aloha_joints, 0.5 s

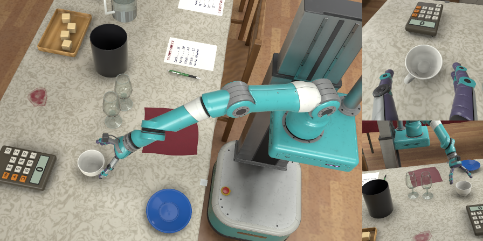R joints 68 72 49 -22 15 107, 312 -651 83, 21 -70 -68, -96 -29 0, 106, tips 0 -63 122, 10 62 123, -10 62 123. Torso joints 530. Camera 873 -388 1249, -55 -2 -84, -17 98 8
[1.178, 1.256, 0.849, -0.379, 0.268, 1.870, 1.00, 0.000, -0.063, 0.122, 0.010, 0.062, 0.123, -0.010, 0.062, 0.123, 0.530]

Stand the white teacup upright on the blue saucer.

[1.186, 1.538, 0.471, -0.407, 0.237, 1.903, 1.00, 0.000, -0.061, 0.123, 0.010, 0.061, 0.124, -0.010, 0.061, 0.124, 0.530]
